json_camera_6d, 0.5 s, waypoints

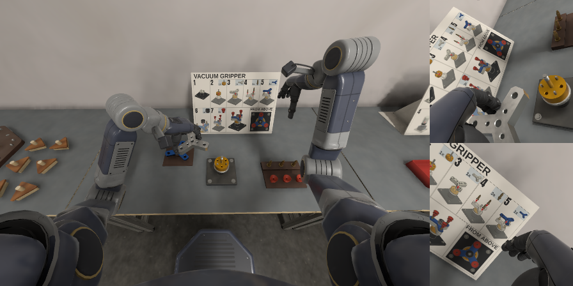R 263 -142 531, 0 62 79, 0 -79 62, 96, tips 15 -12 123, 21 106 124, 4 106 125, -13 107 122, -28 104 102. L -101 6 524, 1 61 79, -75 53 -40, 78, tips 15 -2 125, 23 -95 126, 7 -95 126, -10 -43 56, -22 -42 50. Base. Head 0 52. Camera 590, 0 -61 -79
{"right": {"position": [0.263, -0.142, 0.531], "rotation": [-1.000, -0.001, -0.001, 0.000, -0.788, 0.615], "gripper": 0.096, "thumb": [0.015, -0.012, 0.123], "index": [0.021, 0.106, 0.124], "middle": [0.004, 0.106, 0.125], "ring": [-0.013, 0.107, 0.122], "little": [-0.028, 0.104, 0.102]}, "left": {"position": [-0.101, 0.006, 0.524], "rotation": [0.667, 0.588, -0.458, -0.745, 0.531, -0.403], "gripper": 0.078, "thumb": [0.015, -0.002, 0.125], "index": [0.023, -0.095, 0.126], "middle": [0.007, -0.095, 0.126], "ring": [-0.010, -0.043, 0.056], "little": [-0.022, -0.042, 0.050]}, "base": [0.000, 0.000, 0.000], "head": [0.000, 0.908]}

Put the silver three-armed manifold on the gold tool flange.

{"right": {"position": [0.263, -0.142, 0.531], "rotation": [-1.000, -0.001, -0.001, 0.000, -0.789, 0.614], "gripper": 0.096, "thumb": [0.015, -0.012, 0.123], "index": [0.021, 0.106, 0.124], "middle": [0.004, 0.106, 0.125], "ring": [-0.013, 0.107, 0.122], "little": [-0.028, 0.104, 0.102]}, "left": {"position": [0.001, 0.035, 0.509], "rotation": [0.539, 0.659, -0.524, -0.842, 0.433, -0.322], "gripper": 0.064, "thumb": [0.017, -0.035, 0.122], "index": [0.024, -0.078, 0.127], "middle": [0.004, -0.079, 0.125], "ring": [-0.010, -0.043, 0.055], "little": [-0.022, -0.042, 0.050]}, "base": [0.000, 0.000, 0.000], "head": [0.000, 0.908]}
